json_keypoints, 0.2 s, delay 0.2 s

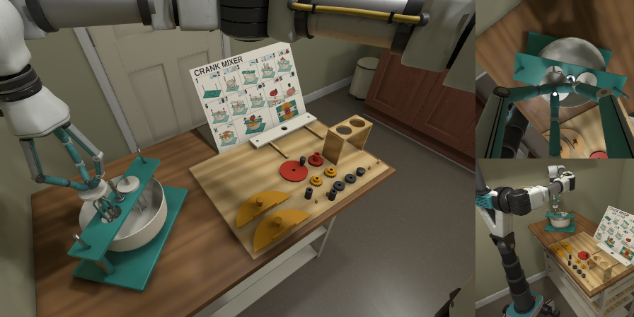R 647 -13 247, 0 0 -100, -4 -100 0, 4, tips 0 -8 199, 7 5 199, -8 4 199. Base. Camera 216 132 616, 35 -62 -70, -89 -45 -5
{"arm": {"points": [647.4, -12.5, 366.6, 647.5, -0.9, 246.6, 646.5, -24.6, 246.6], "thumb": [0.0, -7.6, 198.8], "index": [6.8, 4.6, 198.7], "middle": [-7.9, 4.4, 199.1]}, "base": [0.0, 0.0, 0.000]}

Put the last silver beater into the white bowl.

{"arm": {"points": [646.8, -12.5, 305.3, 647.3, -1.8, 185.4, 646.4, -23.2, 185.3], "thumb": [0.0, 2.7, 194.9], "index": [-7.9, -2.6, 192.7], "middle": [8.2, -4.6, 191.1]}, "base": [0.1, 0.0, 0.000]}
